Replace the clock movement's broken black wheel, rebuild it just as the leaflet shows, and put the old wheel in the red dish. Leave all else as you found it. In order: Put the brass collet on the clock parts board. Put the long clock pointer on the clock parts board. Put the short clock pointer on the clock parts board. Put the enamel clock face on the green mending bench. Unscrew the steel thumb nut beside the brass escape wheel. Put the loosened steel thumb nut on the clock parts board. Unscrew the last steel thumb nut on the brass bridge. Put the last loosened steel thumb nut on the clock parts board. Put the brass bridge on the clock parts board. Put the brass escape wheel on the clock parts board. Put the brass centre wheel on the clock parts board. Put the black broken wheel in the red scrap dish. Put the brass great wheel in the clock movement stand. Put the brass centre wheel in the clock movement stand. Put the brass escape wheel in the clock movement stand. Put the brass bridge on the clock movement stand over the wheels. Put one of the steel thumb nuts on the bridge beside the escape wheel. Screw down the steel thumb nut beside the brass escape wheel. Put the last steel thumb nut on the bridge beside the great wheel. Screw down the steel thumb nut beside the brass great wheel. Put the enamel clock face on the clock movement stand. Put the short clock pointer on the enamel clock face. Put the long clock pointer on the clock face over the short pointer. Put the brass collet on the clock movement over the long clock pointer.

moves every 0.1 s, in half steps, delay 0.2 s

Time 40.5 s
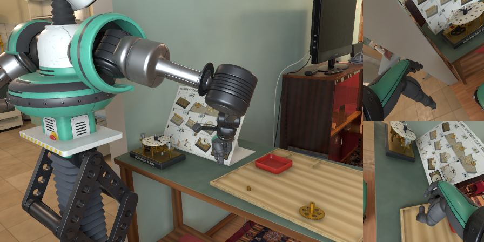C517 R526622528500600501489499599014t517526606i518568608m507544574r490541566l479539559e526537428 L388612595500600500432500427096t515512623i521394624m504394625r487393622l472396602e322557510

R428476570500490500500
R427476569500490500500e505522565
R427478569500490500500e503520571
R427478569500490500500e497522574
R426480570500490500500e492522576
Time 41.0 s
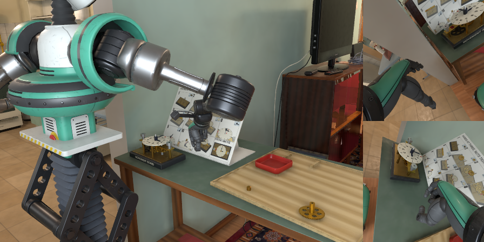C517 R506616547500600501479499598014t517526606i518568608m507544574r490540566l479539559e528544443 L388612595500600500432500427096t515512623i521394624m504394625r487393622l472396602e322557510

R427480571501490498500e487520580
R427484569501490498500e481518581
R427484569502490501500e477516581
R427486569502490501500e472512583
R430492566500492500500
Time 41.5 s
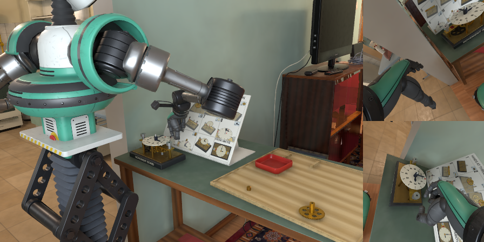C517 R486611566501600500470500595014t517526606i518568608m507544574r490540566l479539559e525550465 L388612595500600500432500427096t515512623i521394624m504394625r487393622l472396602e322557510

R439494560501492498500
R456506542
R473518524502496501500
R488518509
R499510502
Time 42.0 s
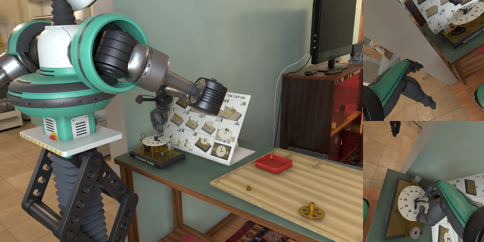C517 R469609582501600500463500593014t517526606i518568608m507544574r490540566l479539559e517552484 L387612595500600500432500427096t515512623i521394624m504394625r487393622l472396602e322557510

hold
hold
hold
R500500500
hold
R500500500
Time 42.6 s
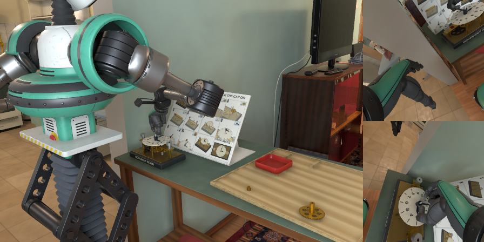C517 R467612583500600501462499592014t517526606i518568608m507544574r490540566l479539559e515554485 L387612595500600500432500427096t515512623i521394624m504394625r487393622l472396602e322557510

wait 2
R500510500
R500520500501500498500
R498524499
R500522500t500503500i500497500
R501514498t500505500i500495500
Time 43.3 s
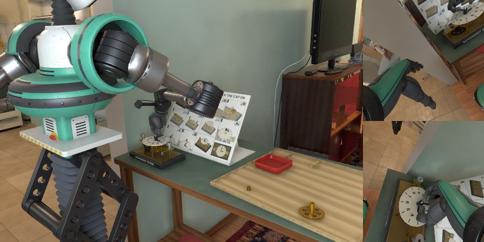C517 R467614583501600501462499592014t517526606i518568608m507544574r490540566l479539559e514555485 L388612595500600500432500427096t515512623i521394624m504394625r487393622l472396602e322557510

Ri500495500
R500500500i500495500
Ri501495500
R500500500t500501500i501495500
Rt500502500i501495500
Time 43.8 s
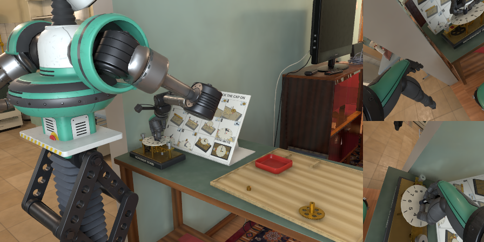C517 R467617583501600501462499592007t517531606i518562608m507544574r490540566l479539559e514556485 L388612595500600500432500427096t515512623i521394624m504394625r487393622l472396602e322557510

Rt500503500i500500499
Rt500500499i500499499
Rt500502499i500496498m500500499r500500498l500500499
Rt501502498i501495498m500500497r500500497l500500497
R497498501t501503499i501495498r500500497
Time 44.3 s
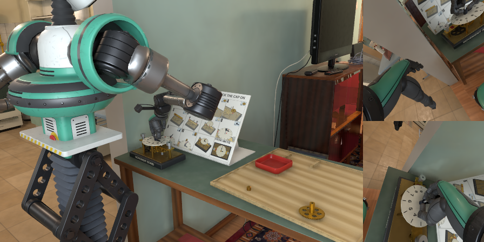C517 R467617583501600501462499592004t517533606i518559608m507544574r490540566l479539559e514556485 L388612595500600500432500427096t515512623i521394624m504394625r487393622l472396602e322557510

R498492499m500500497r500500497l501500498
R498482499t500502499m500500497r500500497l501501498
R500474500m500500497r500500497l500500498
R500470500m500500497r500500497l500500498
R498476499
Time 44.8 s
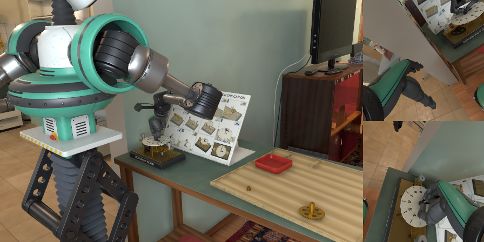C517 R467616583501600501462499592003t518533606i519558608m507544570r490540562l479540556e514556485 L388612595500600500432500427096t515512623i521394624m504394625r487393622l472396602e322557510

R498486499m500500497r500501498l500501498
R500494500
hold
Rm500501499r500501499
hold
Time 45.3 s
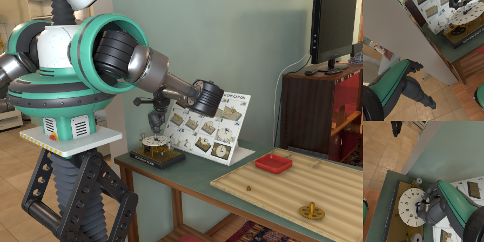C517 R467611583501600501462499592002t518534606i519558608m507544565r490541558l478541553e515554485 L387612595500600500432500427096t515512623i521394624m504394625r487393622l472396602e322557510

hold
R509488492t500504498i501493497r499501499l500501499
R524480482500502500500m500500499e521484480
R548486465500508500500t500505497i501492496r500501499e531484458
R565498450500510500500r500501499e534490436
R576508439500512500500m500500499e533492425
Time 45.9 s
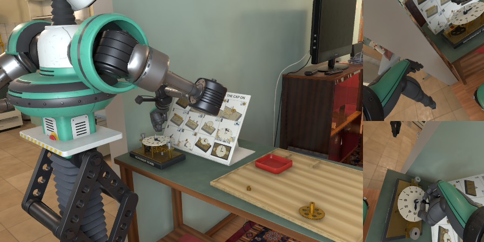C517 R470608580501600502463499593003t518533606i518558608m507545564r490542557l478542552e517552483 L387612595500600500432500427096t515512623i521394624m504394625r487393622l472396602e322557510

R578512436500512500500
R578518436499512502500
R578520439499512502500
R580518440500514500500
R579518437500514500500
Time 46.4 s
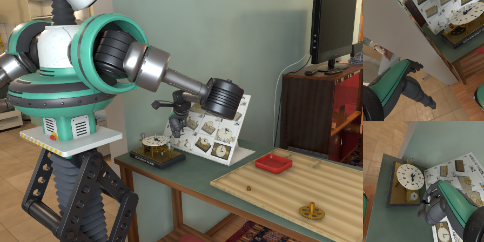C517 R491611564501600502474498597003t518533606i518558608m507545563r490543556l478542551e525550463 L388612595500600500432500427096t515512623i521394624m504394625r487393622l472396602e322557510

R579518437500512500500
R579520437499512502500
R579520437498512499500e504472445
R579520437498514499500e502470448
R579518437500514500500
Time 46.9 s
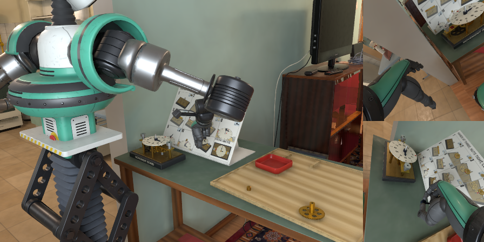C517 R513616547501600502486498599003t518533606i518558608m507545563r490543556l478542551e528545444 L388612595500600500432500427096t515512623i521394624m504394625r487393622l472396602e322557510

R578518439500512500500
R578518439500512500500
R579518437499514502500
R579518437500514500500
R579520437500512500500
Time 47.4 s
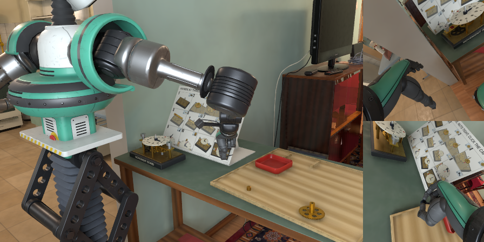C517 R535622530501600502498498600003t518533606i518558608m507545563r490543556l478542551e527538430 L388612595500600500432500427096t515512623i521394624m504394625r487393622l472396602e322557510

R579520437500512500500
R579518437500512500500
R579518437500512500500
R578518439500512500500
R578518439500514500500
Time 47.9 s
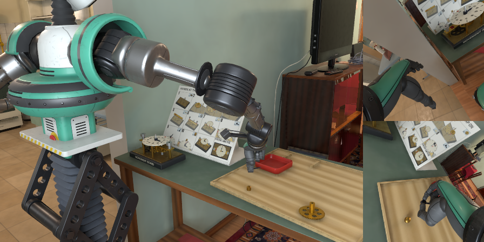C517 R557627513501600502510498599003t518534606i518558608m507545563r490543556l478542551e525535424 L388612595500600500432500427096t515512623i521394624m504394625r487393622l472396602e322557510

R577518440500514500500t499505498
R564522451499510497500
R546526464499506497500
R525528480500504500500e501516514
R511528493
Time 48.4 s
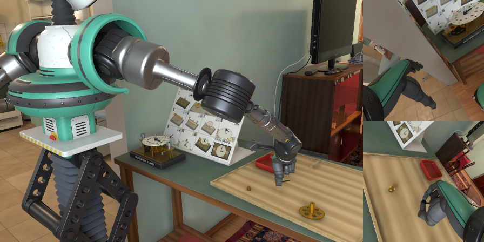C517 R576633498501600502521498598003t517534606i518558608m507545563r490543556l478542551e524539423 L388611595500600500432500427096t515512623i521394624m504394625r487393622l472396602e322557510

R503522499
R500516500
R500508500
hold
hold
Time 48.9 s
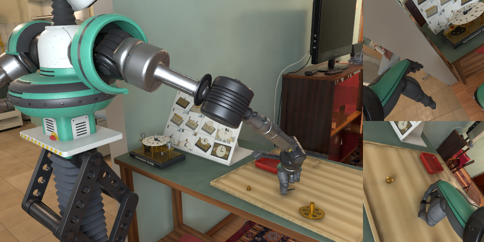C517 R579639496501600502523498597003t517534606i518558608m507545563r490543556l478542551e524543426 L388612595500600500432500427096t515512623i521394624m504394625r487393622l472396602e322557510

R500498500t500504498i501494497
Rt500501499i500498499
R500498500t500499500i500501500
Rt500498500
R500498500t500497500i500502500
R500494500t500497500i500502499
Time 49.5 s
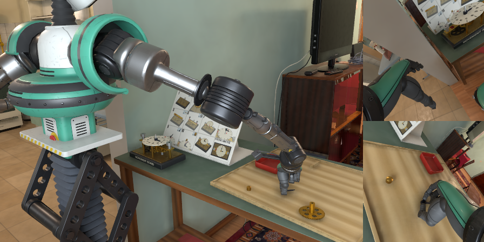C517 R579639496501600502523498597004t517533606i518559609m507545563r490543556l478542551e524543426 L388612595500600500432500427096t515512623i521394624m504394625r487393622l472396602e322557510

R497480501t500495500i499507499m500500502r500499501l500499501
R491466504t500495500i499507499m500499506r500498504l500500503
R477464517500502500500t500497500m500498507r500499503l501498505
R462470531m500499507r500499506l500499503
R441476547500502500500m499500505r500499505l501498503
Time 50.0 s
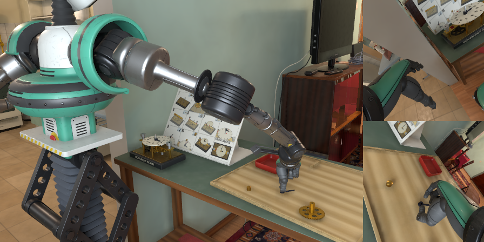C517 R577634497501600502523498597014t517526606i517566608m507544567r490541559l478541553e524540424 L388612595500600500432500427096t515512623i521394624m504394625r487393622l472396602e322557510

R427480560500504500500m499500504r500499505l501499503
R421480563500504500500m500500502r500500502
R418480564500504500500r500500502l500500502
R417480566500506500500
R419480567
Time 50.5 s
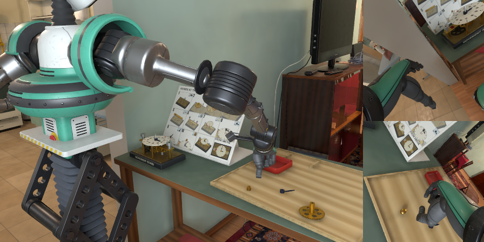C517 R559628511501600502525498597014t517526606i517568607m506543574r490540565l479539558e525534422 L388612595500600500432500427096t515512623i521394624m504394625r487393622l472396602e322557510

R420482565500504500500e506514522
R420480565500504500500
R420480565500504500500
R420480565500504500500
R420480565500504500500
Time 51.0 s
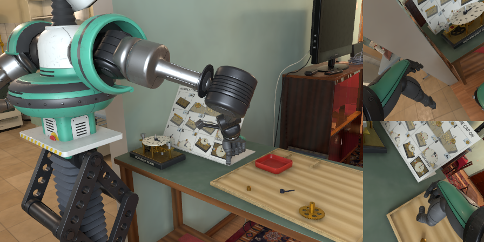C517 R537622529501600502529498596014t517526606i517568607m507543574r490540566l478539559e526537427 L388612595500600500432500427096t515512623i521394624m504394625r487393622l472396602e322558510

R418480564500504500500
R417482566500504500500
R419482567500504500500
R420480565500504500500e492534571
R418480564500504500500e489530576
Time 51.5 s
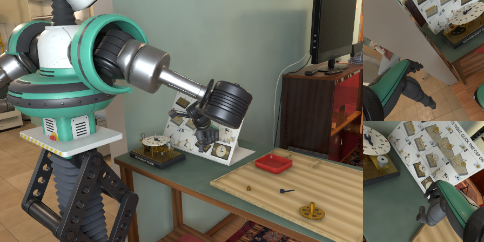C517 R514617546501600501533498594014t517526606i517568607m507543574r490540566l478539559e526548439 L388612595500600500432500427096t515512623i521394624m504394625r487393622l472396602e322558510

R418480564500504500500e482532580
R418482564500504500500e476532583
R419480567e470528586
R417482566500504500500e462524587
R418486564e458522586
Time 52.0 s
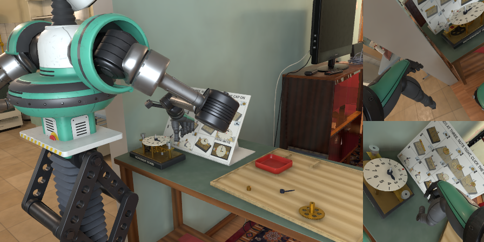C517 R492612564501600501537498593014t517526606i517568607m507543574r490540566l478539559e522557460 L388612595500600500432500427096t515512623i521394624m504394625r487393622l472396602e322557510

R419488562501504498500e453516584
R429494556e452512572
R442500545502502501500e458508554
R465518526502502501500
R484530512
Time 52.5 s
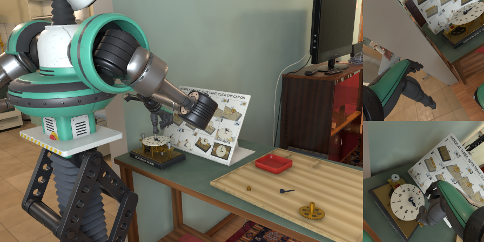C517 R471609580501600501539498592014t517526606i517568607m507543574r490540566l478539559e510562483 L387611595500600500432500427096t515512623i521394624m504394625r487393622l472396602e322557510

R496526502
R500514500
R501506498
R500502500
hold
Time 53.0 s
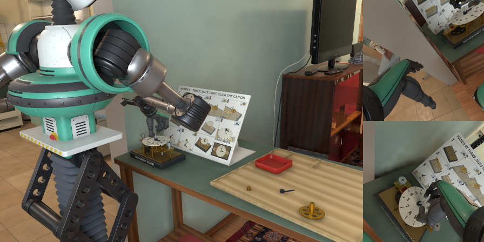C517 R468614583501600502540498592014t517526606i517568607m507543574r490540566l478539559e505564487 L388611595500600500432500427096t515512623i521394624m504394625r487393622l472396602e322557510

hold
hold
R500510500
R500522500
R498524499497500501500
R500520500t500503500i500497500
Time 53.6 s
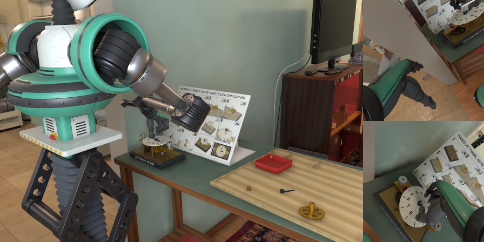C517 R468616583501600502540498592014t517526606i517568607m507543574r490540566l478539559e505565487 L388612595500600500432500427096t515512623i521394624m504394625r487393622l472396602e322557510

R500514500t501505500i501495500
R500506500
R500502500t500503500i500495500
Ri500495500
Rt500502500
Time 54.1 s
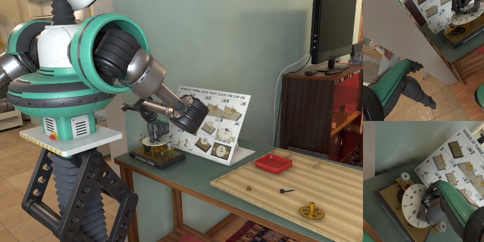C517 R467620583501600501540499592008t518530606i518563608m507543574r490540566l478539559e503566487 L388612595500600500432500427096t515512623i521394624m504394625r487393622l472396602e322557510

Rt500502500i500495500
Rt500503500i500495500
Rt500500499i500499499
Rt501503498i501498498m500500498r500500497l501501498
Rm500500497
